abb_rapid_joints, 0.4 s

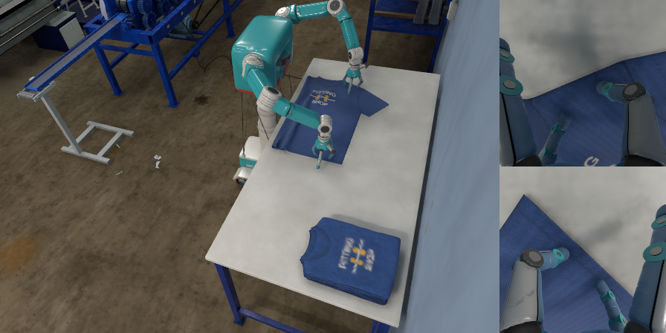R joints 81 76 -103 81 -74 60 18, 489 -485 16, 0 0 -100, -100 3 0, 50, tips 0 -32 123, 97 0 108, 0 32 123, -96 0 108. L joints 107 30 -125 81 -57 48 51, 511 133 17, 0 0 -100, 100 -2 0, 51, tips 0 32 123, 96 0 108, 0 -32 123, -95 0 110. Torso joints 397. Base. Camera 767 -1801 1425, -32 60 -74, 92 37 -11
T_ROB_R: MoveAbsJ [81.4,75.9,-103.5,80.9,-74.1,60.5,17.7], vmax, fine, tool0;
T_ROB_R: g_MoveTo 50.1;
T_ROB_R: Set_thumb [0.0,-31.6,123.0];
T_ROB_R: Set_index [96.6,0.0,108.1];
T_ROB_R: Set_middle [0.0,31.9,122.9];
T_ROB_R: Set_ring [-96.4,0.0,108.4];
T_ROB_L: MoveAbsJ [107.2,30.0,-125.2,81.3,-56.9,47.9,51.3], vmax, fine, tool0;
T_ROB_L: g_MoveTo 50.6;
T_ROB_L: Set_thumb [0.0,31.9,123.0];
T_ROB_L: Set_index [96.5,0.0,108.2];
T_ROB_L: Set_middle [0.0,-32.1,122.9];
T_ROB_L: Set_ring [-94.9,0.0,109.8];
Set_torso [397.3];
Set_base [0.0,0.0,0.0];

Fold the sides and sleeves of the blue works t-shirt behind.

T_ROB_R: MoveAbsJ [80.6,75.3,-103.5,80.1,-74.2,59.8,17.5], vmax, fine, tool0;
T_ROB_R: Set_thumb [0.0,-31.7,123.0];
T_ROB_R: Set_index [96.2,0.0,108.2];
T_ROB_R: Set_middle [0.0,32.1,122.9];
T_ROB_R: Set_ring [-96.4,0.0,108.6];
T_ROB_L: MoveAbsJ [106.4,29.4,-125.3,80.5,-57.1,47.6,51.1], vmax, fine, tool0;
T_ROB_L: g_MoveTo 50.4;
T_ROB_L: Set_thumb [0.0,32.0,122.9];
T_ROB_L: Set_index [96.9,0.0,108.1];
T_ROB_L: Set_middle [0.0,-32.2,122.9];
T_ROB_L: Set_ring [-96.1,0.0,108.8];
Set_base [0.1,0.0,0.0];
